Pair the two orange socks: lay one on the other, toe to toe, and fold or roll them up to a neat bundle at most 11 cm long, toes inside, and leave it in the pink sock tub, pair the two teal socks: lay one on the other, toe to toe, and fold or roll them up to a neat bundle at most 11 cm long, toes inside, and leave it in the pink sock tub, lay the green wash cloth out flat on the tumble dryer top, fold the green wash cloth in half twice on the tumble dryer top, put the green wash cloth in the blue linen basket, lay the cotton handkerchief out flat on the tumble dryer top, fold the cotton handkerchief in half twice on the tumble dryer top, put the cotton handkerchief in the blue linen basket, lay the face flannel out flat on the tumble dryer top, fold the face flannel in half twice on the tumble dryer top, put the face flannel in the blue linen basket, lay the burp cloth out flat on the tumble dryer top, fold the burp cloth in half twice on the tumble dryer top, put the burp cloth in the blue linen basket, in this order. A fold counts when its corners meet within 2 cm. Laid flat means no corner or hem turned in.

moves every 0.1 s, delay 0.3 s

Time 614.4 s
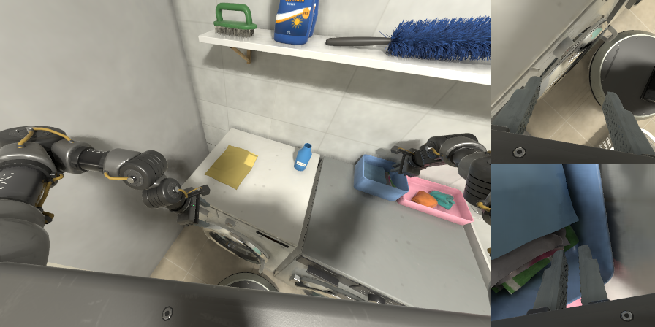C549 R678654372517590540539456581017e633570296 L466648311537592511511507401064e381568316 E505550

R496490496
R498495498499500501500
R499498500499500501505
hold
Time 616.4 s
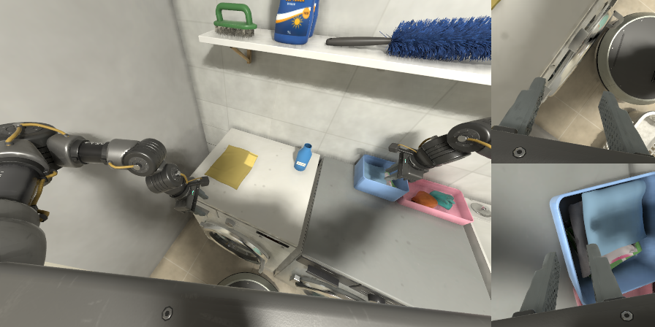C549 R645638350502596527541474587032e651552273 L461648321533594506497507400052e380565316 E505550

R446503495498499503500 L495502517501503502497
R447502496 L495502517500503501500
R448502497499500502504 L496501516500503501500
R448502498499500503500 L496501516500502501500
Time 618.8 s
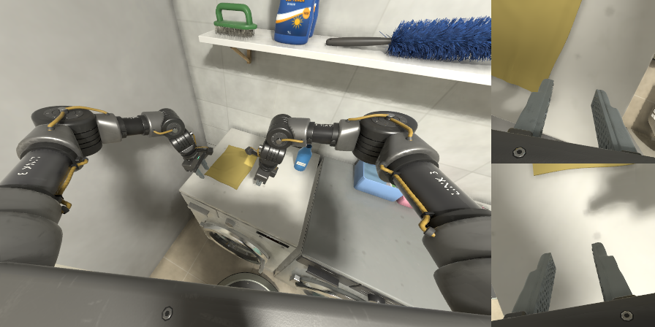C549 R514650353488598515540491591039e580563323 L453656367521598501471507405041e397562327 E505550

R460527513 L501517515501503503503
R467529512 L501519512501503502500
R475528509 L501519509501502502496
R485522506 L501515506501502501500
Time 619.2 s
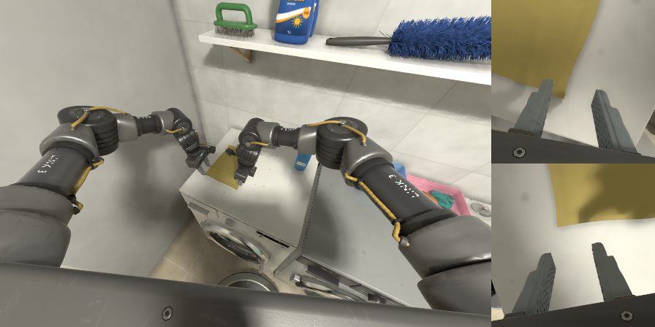C549 R495658358487598512538494592039e557568323 L453662375518598501465507406041e406564330 E505550

R494515502 L501510502
R500508501 L500505500500501501505
R501503500 L500502499500500501500
hold
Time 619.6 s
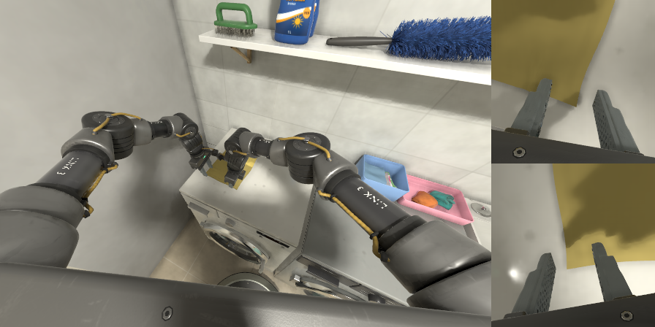C550 R485668361487598512538494592039e540575318 L453669378516599501462507408044e414569332 E505550

L500499500
hold
hold
hold
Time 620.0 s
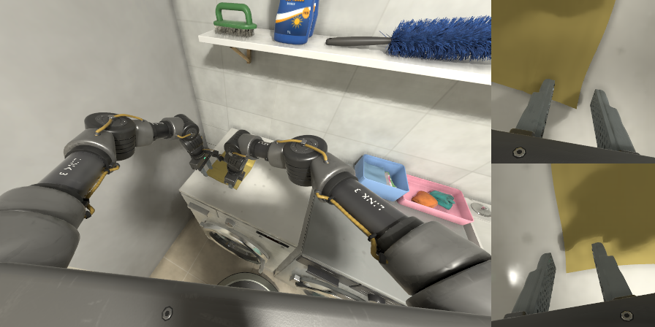C549 R485669361487598513538493592039e538577317 L453670378515599501462507408039e414570332 E505550

R501502500 L501502500
R501504500 L501504500
R500507501 L500507500
R500508501 L500508501
R500510501 L500510501
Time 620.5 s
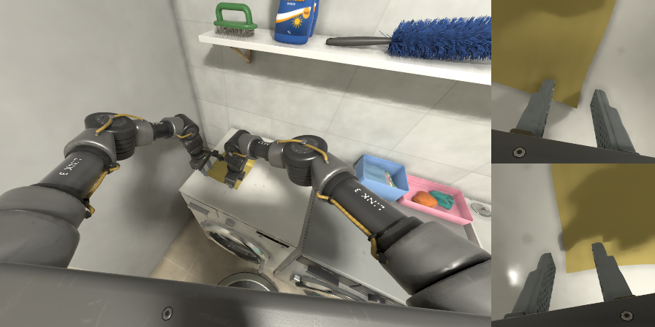C549 R485670361487598513538493592039e538577317 L453670379515599501462507408039e415570332 E505550

R501510501 L501509501
R501507501 L501507500
R501504501 L500505500
R500502500
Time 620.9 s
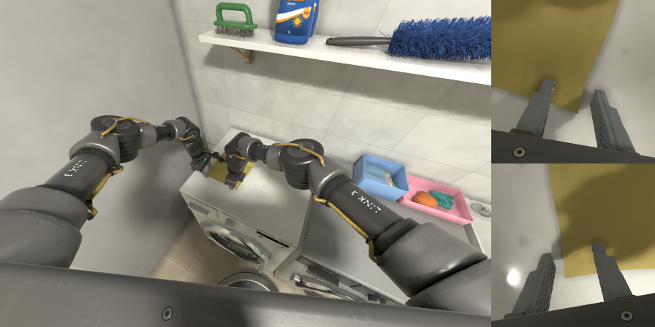C549 R485673362487598513538493592039e536579316 L453673379516599501462507408039e416573332 E505550

L500501500
hold
hold
R500501500500500500497 L500500501500500500497
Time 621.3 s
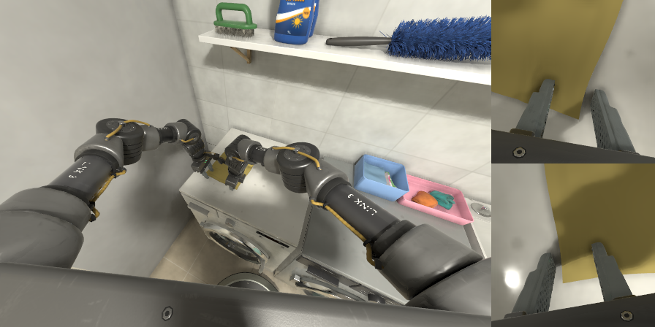C549 R486675362487598513538493592039e535581315 L453675379516599501462507408039e418574331 E505550

R501500501
R501500502 L501500502
R501500503500500500497 L501500502500500500497
R501500502 L501500503
R501500502500500500497 L501500503500500500497
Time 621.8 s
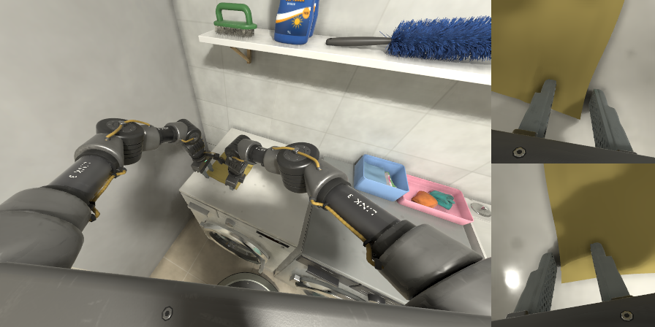C549 R486675362487598513538493592036e535581315 L453675379516599501462507408036e418574332 E505550

R501500503 L502500502
R501500502500500500497 L502500502500500500497
R502500502 L501500502
R502500502500500500497 L501500502500500500497
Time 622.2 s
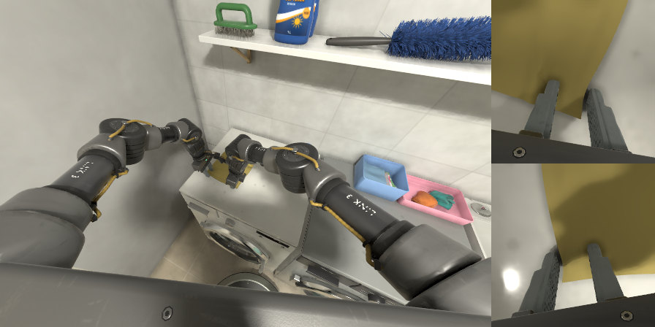C549 R486675363487598513538493592030e534581315 L454675381516599501462507408030e419574332 E505550

R501500503 L501500502
R501500503500500500497 L501500503500500500497
R501500502 L501500503
R501500502500500500497 L501500502500500500497
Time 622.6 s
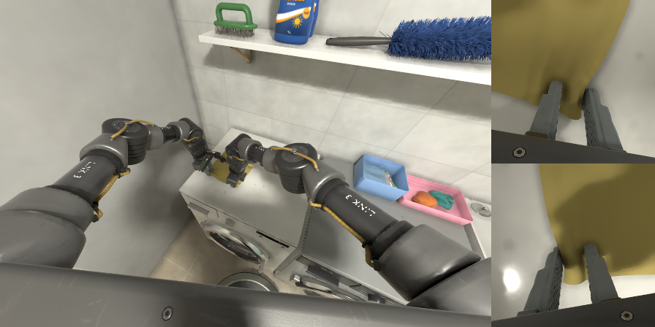C549 R487675364487598513538493592024e533581314 L454675381516599501462507408024e421575332 E505550

R501500502 L501500502
R501500501500500500497 L501500501500500500497
L501500501
R500500501500500500497 L500500500500500500497
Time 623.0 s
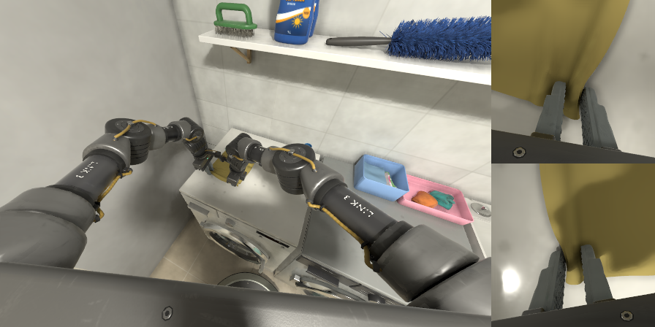C549 R487675365487598513538493592018e532581314 L454675382516599501462507408018e422575332 E505550

L500500500
R500500500500500500497 L500500500500500500497
hold
R500500500500500500497 L500500500500500500497
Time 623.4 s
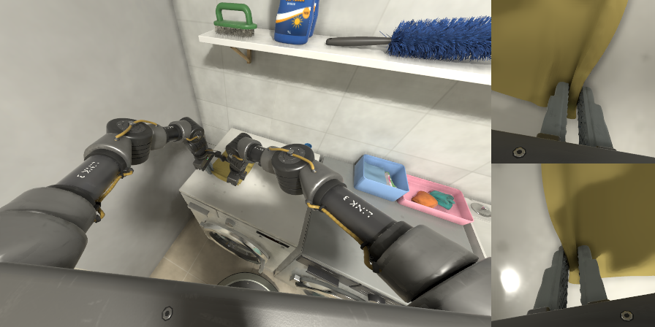C549 R487675366487598513538493592012e532581314 L455675383516599501462507408012e423575332 E505550

hold
hold
hold
R501497501 L500497500
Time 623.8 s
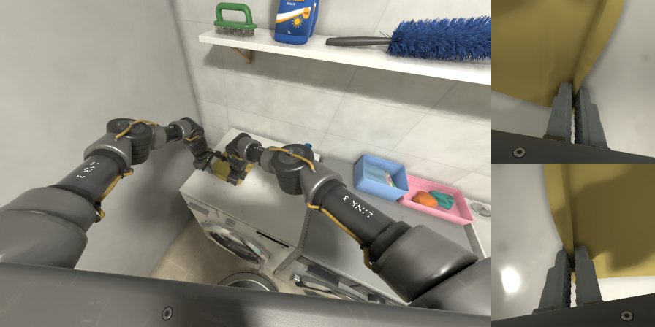C549 R487675366487598513538493592007e531581314 L455675383516599501462507408005e423575332 E505550

R502493503501500499500 L500493501501500499508
R504486507 L501486501
R505479510500500499500 L502479501500500499500
R507472513500500498500 L503473505500499499500
R508470513501499498500 L506470508501499499500e499478505
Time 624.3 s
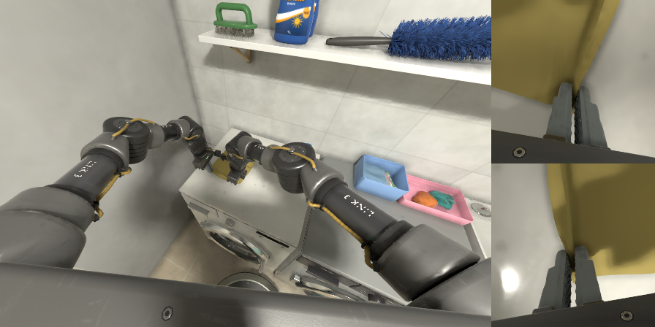C550 R487673366488598514538492592007e532580314 L455673383517599502462508408005e422574332 E505550

R509468514 L508468511501499500500
R510468514500499499500 L509468512
R510468513500499499500 L509468512501499501500
R509468511 L509467511
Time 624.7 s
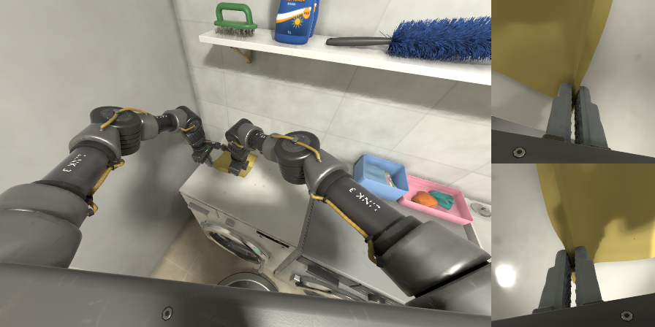C549 R491662372490598514537490592007e533573316 L456662385518598503463509408006e419567333 E505550

R508467508500498499500 L508466507501498500500
R508465505e512473506 L507466503500498500500
R509465502500498500500 L507466499500498501500
R512466499499498500500 L510465496500498501500
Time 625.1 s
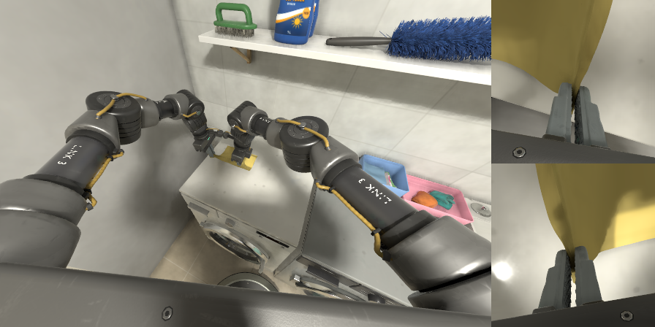C550 R494648377490598515536490593006e534564319 L460648390517598504464510407006e423558335 E505550

R513467497499497499500 L512467494499497501500
R514467496499497499500 L513468493499497501500
R516468495499497500500e525471504 L514469491499497501500
R517470493499497500500e526471503 L516470490500497501500
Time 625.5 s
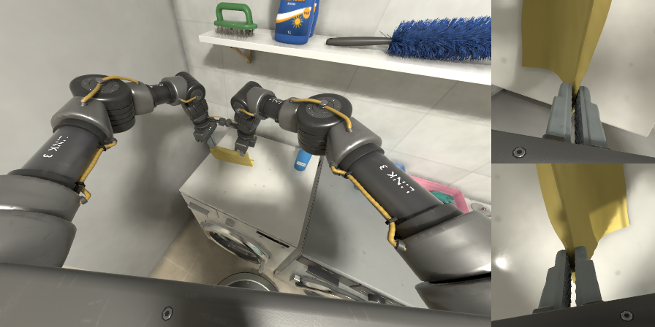C549 R498634378490599514533490594006e541553322 L463634390516599505467510406006e422550335 E505550

R519472490499497499500e527471501 L519472487499497501500e506477498
R521476487498497499500e528474500 L520475484499497501500e507476497
R522478485498497500500e530476499 L520477481499497501500e503478496
R521480483499496500500e530475497 L520480478499496500500e503478496
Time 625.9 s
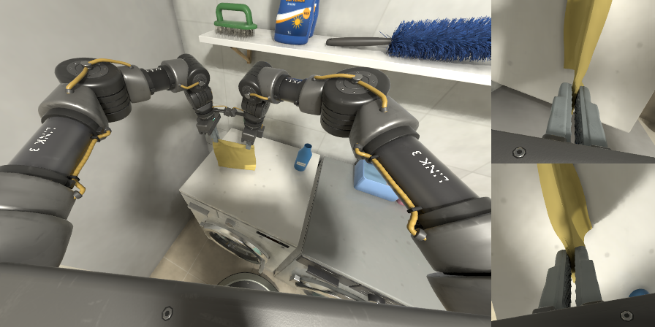C550 R505621376491599513528490595006e552542323 L470621386514599505472509405006e424542335 E505550

R521483481499496499500e530478496 L520483476499496500500e503482496
R522486479498497499500e530484496 L520486475499497501500e505483496
R523490479498497500500e532489496 L522489475500497501500e507484496
R524493480499496500500 L523493475500497500500e509488498
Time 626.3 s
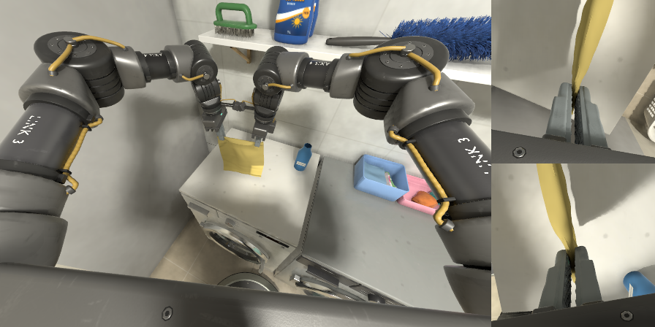C550 R514612369491599511523491597006e564531323 L478612378513599505477508403006e425532333 E505550

R523496481 L522496477499497500500
R520497483500498500500 L519497480499497500500
R513499488499498500500 L513498486
R508499493 L508500491
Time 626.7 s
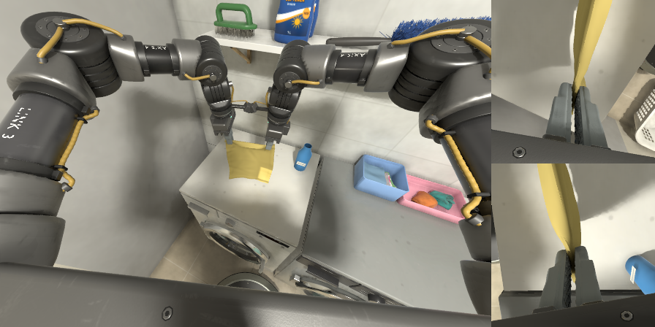C549 R524608361491599509519493598006e577526321 L487608367512599505481508402006e428525332 E505550

hold
R501500499
hold
hold
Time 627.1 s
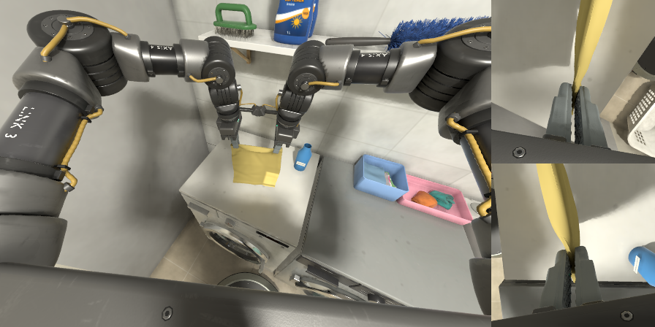C549 R529607356491599508517493598006e586525320 L493608362511599505483507402006e431525332 E505550

hold
hold
hold
hold
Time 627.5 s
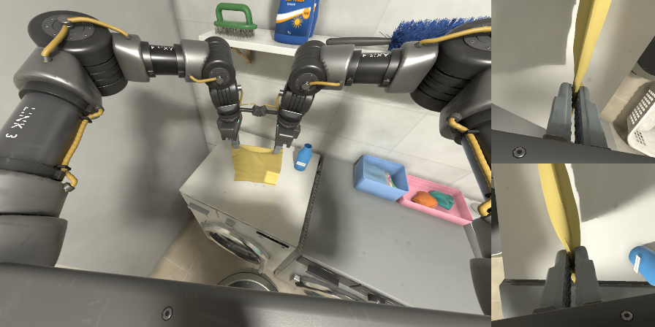C549 R529608356491599508517493598006e586525319 L493608362512599505483507402006e431525332 E505550

hold
hold
hold
hold
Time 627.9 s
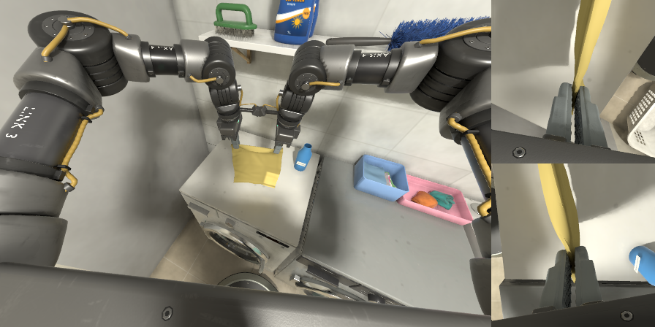C549 R529608356491599508517493598006e586525319 L493608362512599505483507402006e431525332 E505550

hold
hold
hold
hold
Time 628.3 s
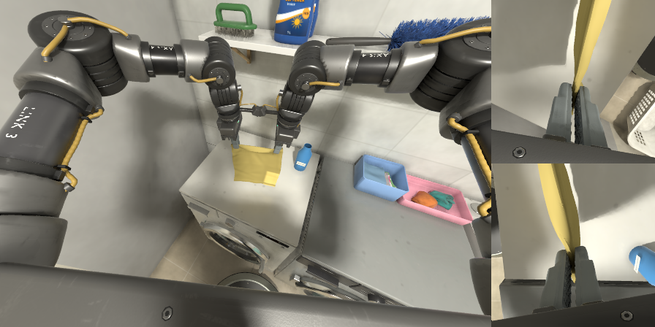C549 R529608356491599508517493598006e586525319 L493608362512599505483507402006e431525332 E505550

hold
hold
hold
hold
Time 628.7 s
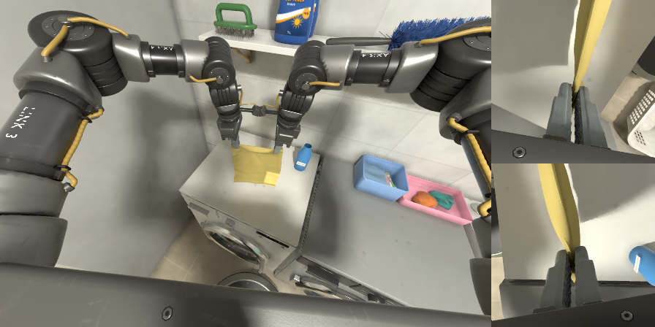C549 R529608356491599508517493598006e586525319 L493608362512599505483507402006e431525332 E505550

hold
hold
hold
hold
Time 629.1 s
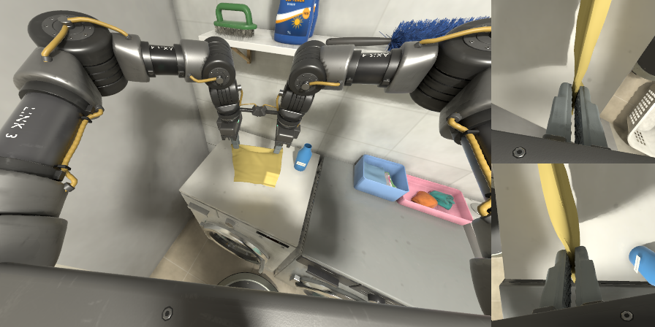C549 R529608356491599508517493598006e586525319 L493608362512599505483507402006e431525332 E505550

hold
hold
hold
hold
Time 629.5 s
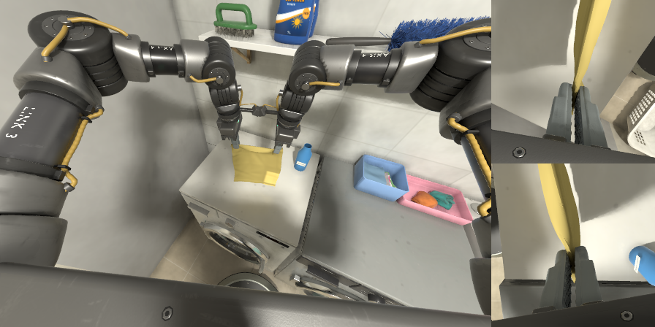C549 R529608356491599508517493598006e586525319 L493608362512599505483507402006e431525332 E505550

hold
hold
hold
hold
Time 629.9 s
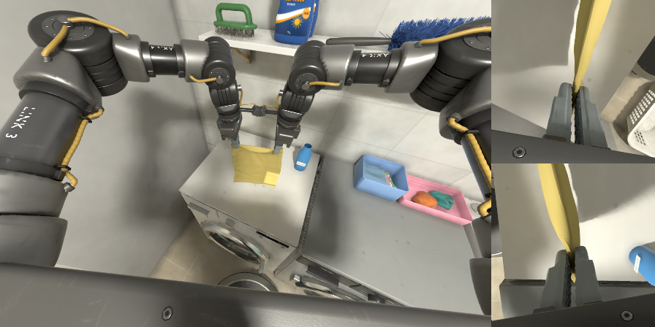C549 R529608356491599508517493598006e586525319 L493608362512599505483507402006e431525332 E505550

hold
hold
hold
hold
hold
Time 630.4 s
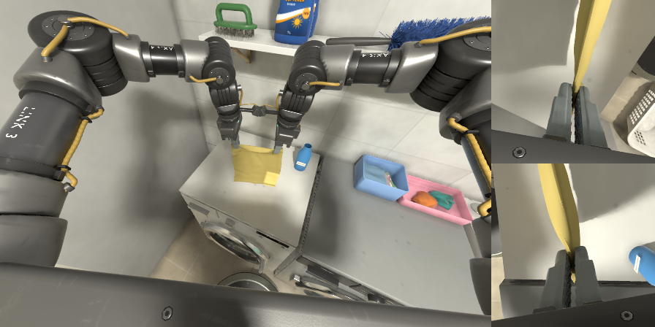C549 R529608356491599508517493598006e586525319 L493608362512599505483507402006e431525332 E505550

B500500498
B500500490
B500500476
L502500499 B500500462
L504499499 B500500449
R504500499 B500500440
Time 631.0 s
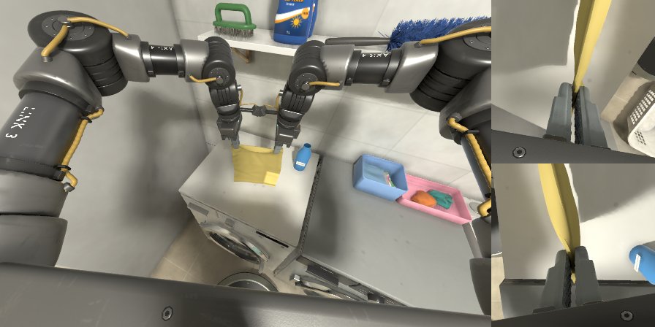C549 R529608356491599508517493598006e587525319 L493608362512599505483507402006e431525332 E505550

R503499499 L503499500 B500500432
B500500427
R500499499 L500500499 B500500425
B500500426
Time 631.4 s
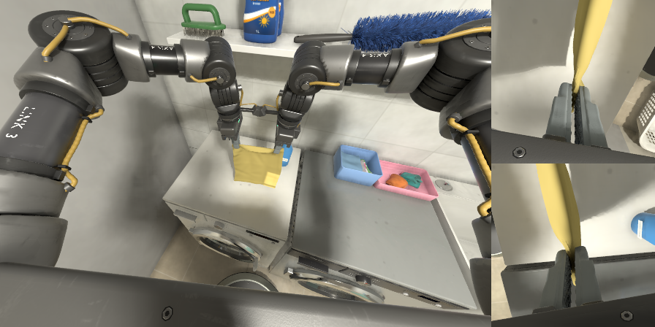C550 R529608356491599508517494598006e586525319 L493607362512599505483507402006e431525332 E505550

B500500431
B500500436
B500500445
B500500456
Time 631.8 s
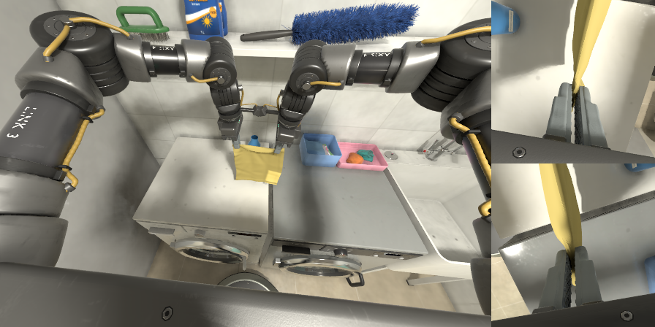C550 R529607356491599508517493598006e586525319 L493608362511599505483507402006e432525332 E505550

R498500500 B500500470
L497500500 B500500484
R496500500 L496500500
hold
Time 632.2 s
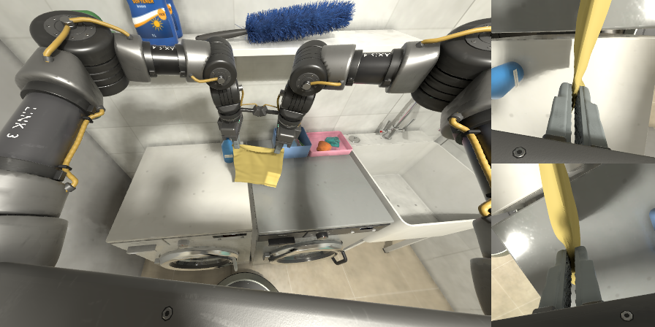C549 R529607356490599508517493598006e586525319 L493608362511599505483507402006e431525332 E505550

hold
hold
hold
hold
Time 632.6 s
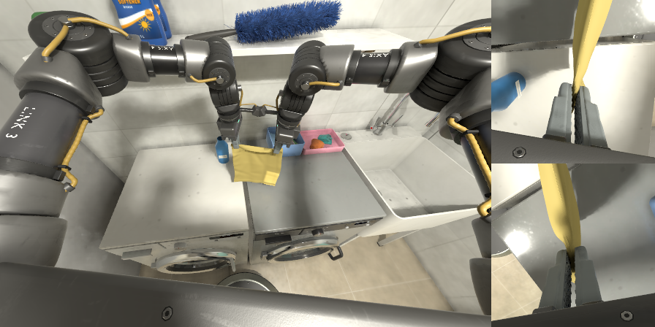C549 R529608356491599508517493598006e586525319 L493608362512599505483507402006e431525332 E505550

hold
hold
hold
hold
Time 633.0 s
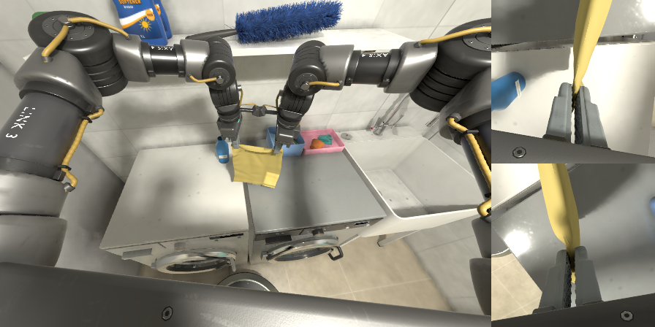C549 R529608356491599508517493598006e586525319 L493608362512599505483507402006e431525332 E505550

hold
hold
R502500502500499500500 L502500501500499500500
R504500504500498500500 L504500502
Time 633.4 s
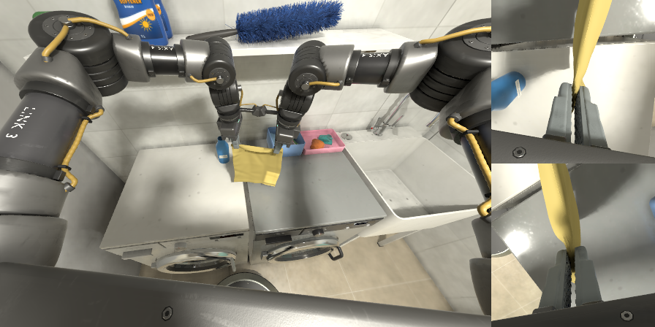C549 R529608356491599508517493598006e586525319 L493608362512599505483507402006e431525332 E505550

R510500509500497500500 L509500504500497500500
R515500513501496500500 L514500506501495500500
R519500517501494500500 L518500508501494500500
R521500519501493500500 L520500509501493500500
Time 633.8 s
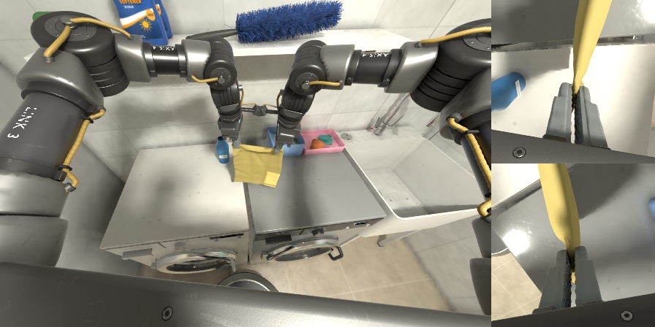C549 R530608357491599508515493599006e587525319 L494608362512599505484507401006e432525332 E505550

R521500520501492500500 L520500510501492500500
R521501520501492500500 L519501511501492500500
R520501520501493500500 L519501512502492500500
R520502521502493500500 L520502513502493500500
